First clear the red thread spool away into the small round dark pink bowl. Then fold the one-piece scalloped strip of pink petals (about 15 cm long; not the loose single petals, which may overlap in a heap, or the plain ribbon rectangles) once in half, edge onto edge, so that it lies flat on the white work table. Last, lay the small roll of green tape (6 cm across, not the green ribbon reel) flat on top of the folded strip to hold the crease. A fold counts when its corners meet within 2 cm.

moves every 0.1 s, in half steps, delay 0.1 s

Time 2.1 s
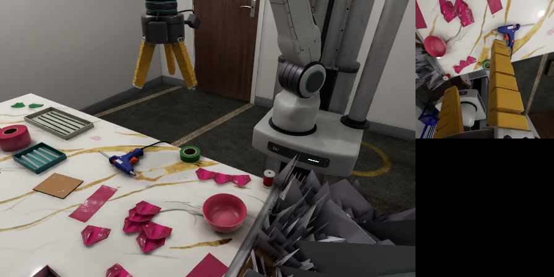C533 R479551396500600500415500552101e538485423

hold
R505504498500498500500
R517508496500494500493
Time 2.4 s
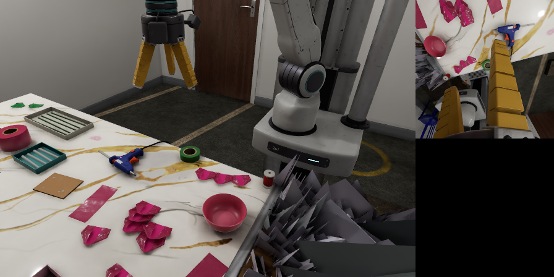C533 R479551396500600500415500552101e538485423

R536516492500486500500
R556528485500476500486
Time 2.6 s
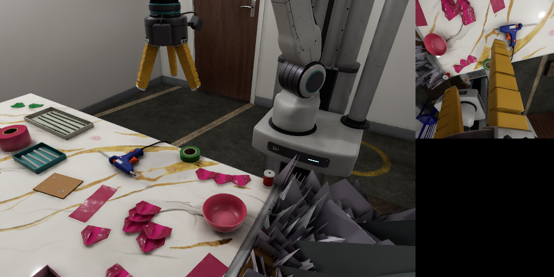C533 R481553395500600500413500549100e540484424

R574536480500470500500
R584540477500466500488
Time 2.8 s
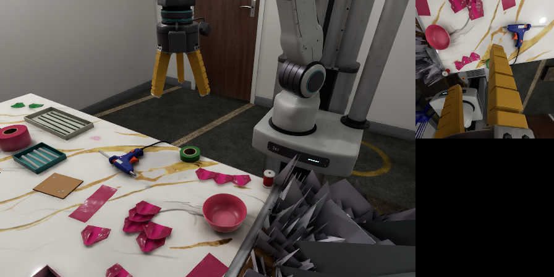C533 R491557393500600500407500537087e547481425

R588542477500464500500
R588544477500464500490
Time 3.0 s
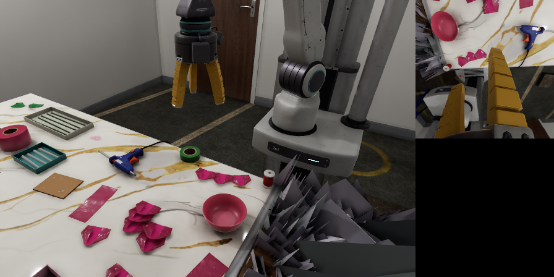C533 R498561391500600500404500527081e550480425

R588544477500464500500
R588542477501464498490
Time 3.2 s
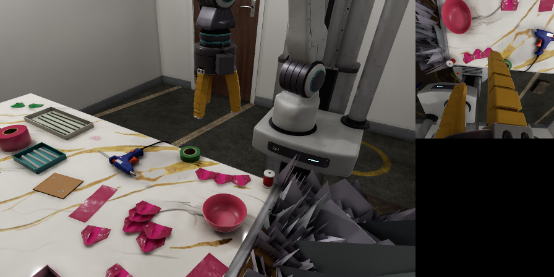C533 R508566388500600500401500514074e555479426

R586542478501464498500
R586544478500464500490
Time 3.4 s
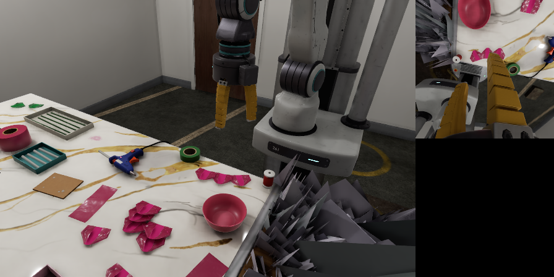C533 R520572386500600500400500497067e560478427

R586546478500466500500
R584550477500466500495
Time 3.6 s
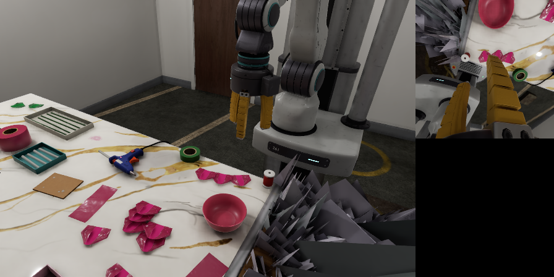C533 R530577383500600500401500483061e562478427

R567558481500472500500
R544568488500482500500
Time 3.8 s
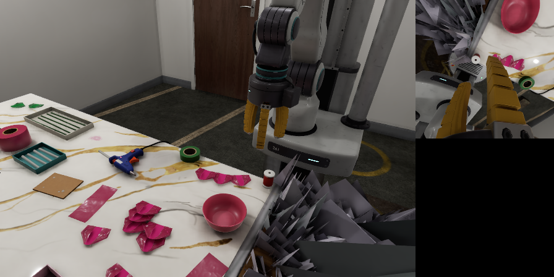C533 R536581382500600500403500474059e563478426

R520562493500490500500
R506544496
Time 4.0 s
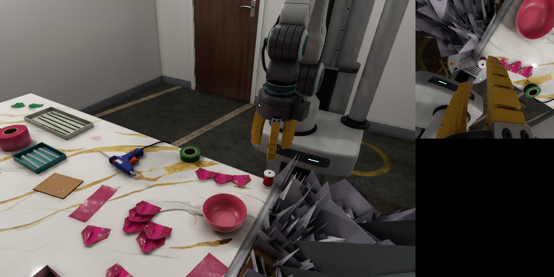C533 R541590381500600500405500468059e561479419

R501522498
hold
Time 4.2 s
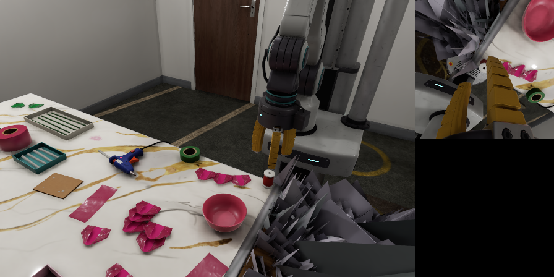C533 R541593380500600500405500468059e560480417

hold
hold
hold
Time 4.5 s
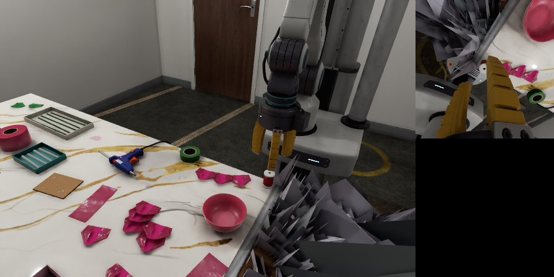C533 R541593380500600500405500468059e560480417

hold
R496502498
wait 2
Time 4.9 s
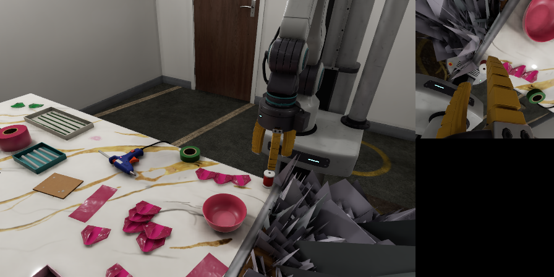C533 R541593380500600500405500468059e560480417

R497500501
hold
R498502499500502500495
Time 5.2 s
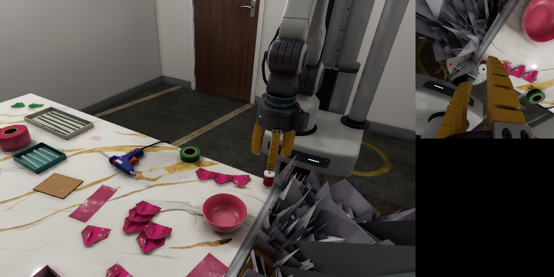C533 R541593380500600500405500468059e560480417

R500508500500506500500
R502520501500512500489
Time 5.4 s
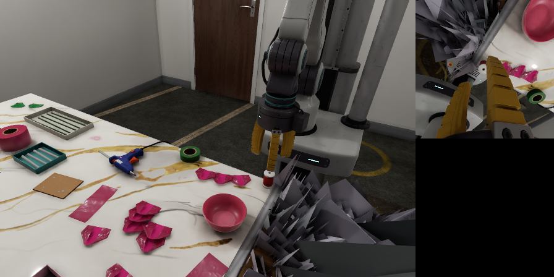C533 R541594380500600500405500470059e559480416

R501536503500520500500
R501546503500522500484
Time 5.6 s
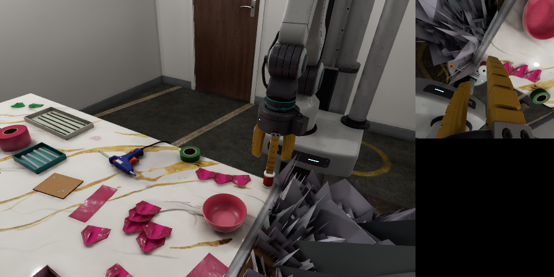C533 R541598381500600500403500477055e558481413

R500546500500514500500
R500540500500506500494
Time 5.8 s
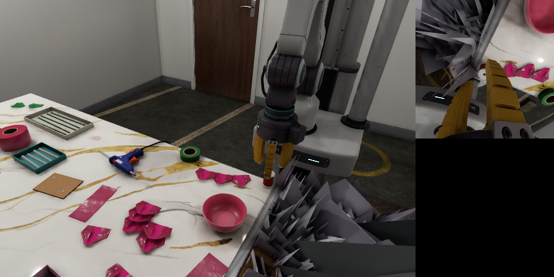C533 R541602381500600500402500482045e557482411

R499530502
R497520501
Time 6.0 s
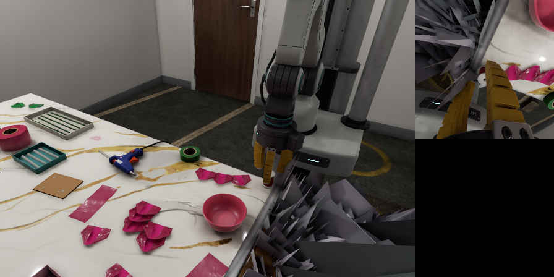C533 R541606381500600500401500484043e555484407

R497510501
R500504500
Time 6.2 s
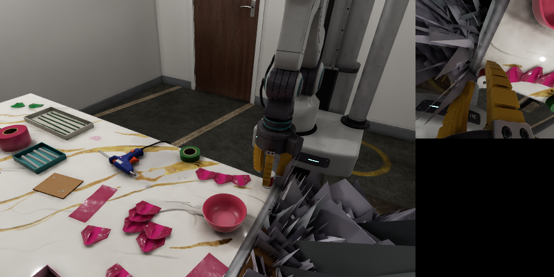C533 R541608381500600500401500484043e553486405

hold
R500500500500500500467
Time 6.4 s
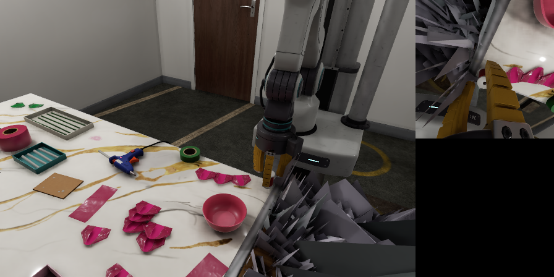C533 R541608381500600500401500484043e553486404

hold
hold
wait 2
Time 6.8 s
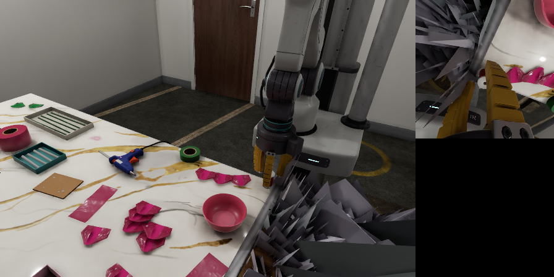C533 R541608381500600500401500484043e553486404

hold
hold
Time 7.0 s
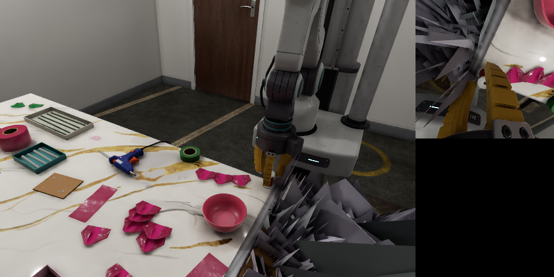C533 R541608381500600500401500484033e553486404

hold
hold
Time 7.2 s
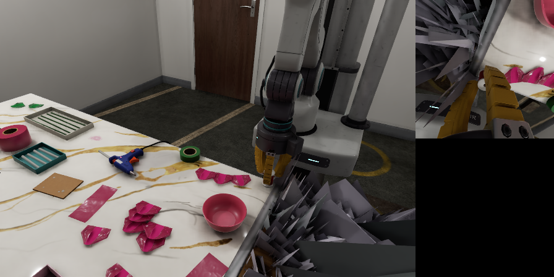C533 R541608381500600500401500484022e553486404

hold
hold
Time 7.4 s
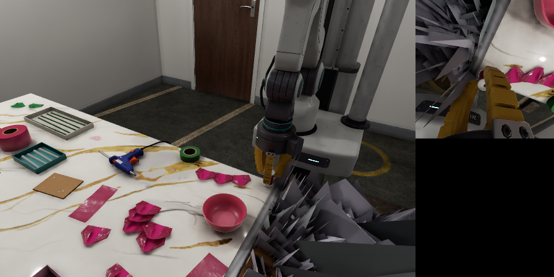C533 R541608381500600500401500484021e553486404

hold
R497486501
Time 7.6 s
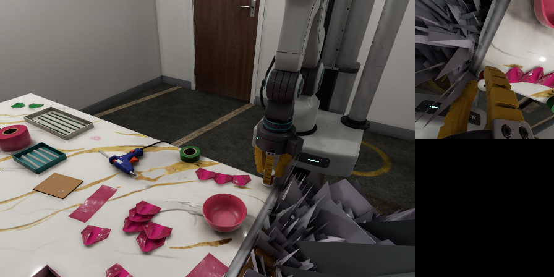C533 R541608381500600500401500484021e553486404

R497470501
R498444499
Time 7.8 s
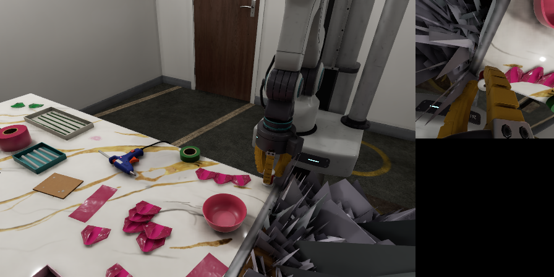C533 R541607381500600500401500484021e554485405

R493426495500502500500
R473430476500512500500
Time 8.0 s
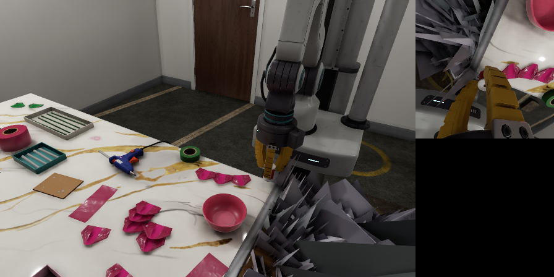C533 R541599380500600499401500484021e558481414

R450448455501526498500
R432472436503536499500
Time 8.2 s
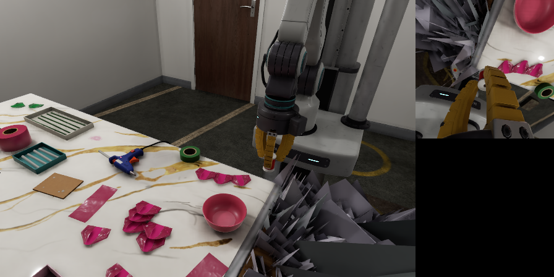C533 R538591377500600499400499490021e558481415

R422492428500540500500
R420502427500540500500
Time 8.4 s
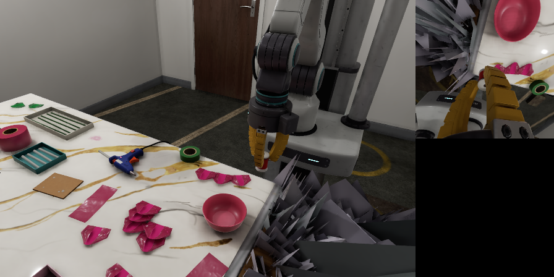C533 R532589372500600500400500501021e556482413

R422502428500540500500
R427504432497538501500
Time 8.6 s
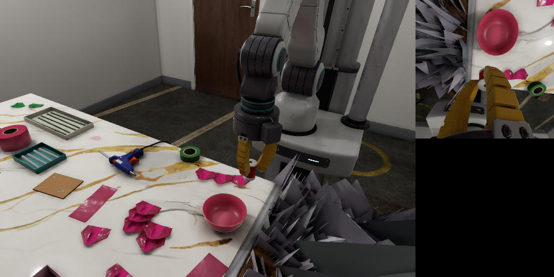C533 R524589364500600501401500516021e551486406

R436508442497532501500
R459516463497520501500
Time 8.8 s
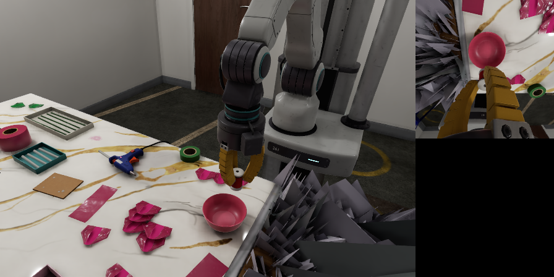C533 R516590356500600501405500530021e546490400

R482522486499510502500
R494514498
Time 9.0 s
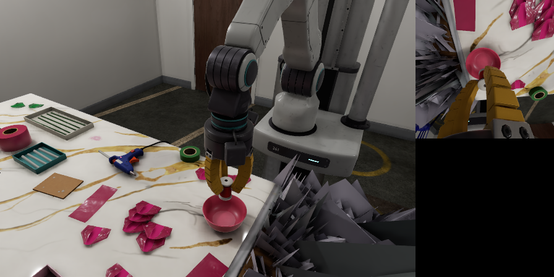C533 R511592351500600500408500539021e542494396

hold
hold
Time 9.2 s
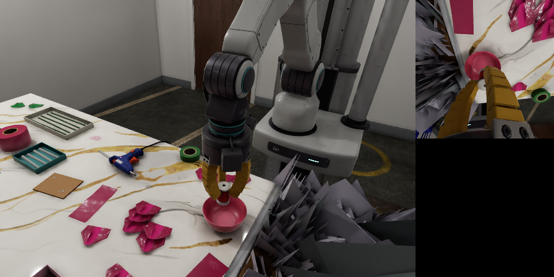C533 R510593351500600500408500540021e541495396

R500500500500500500500
hold
R502504501
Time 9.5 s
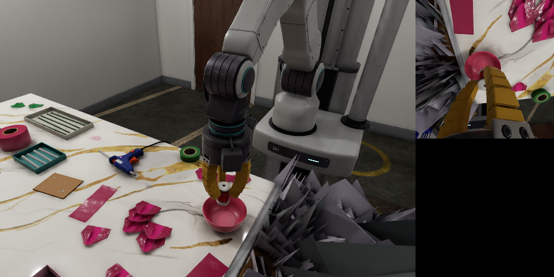C533 R510593351500600500408500540021e541495396

R503510499
R503524497
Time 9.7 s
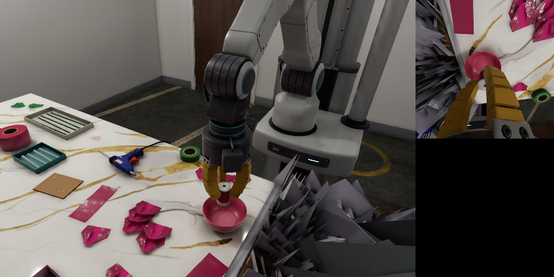C533 R511594351500600500408500540021e541495396

R503538497
R503542499
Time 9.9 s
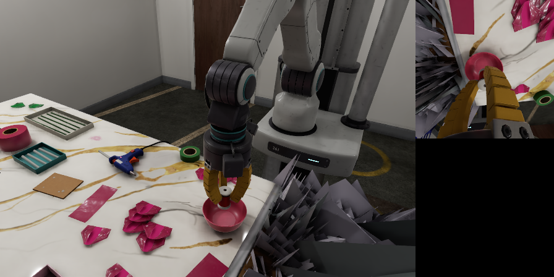C533 R511597350500600500408500540021e541496395

R500534500
R500524500
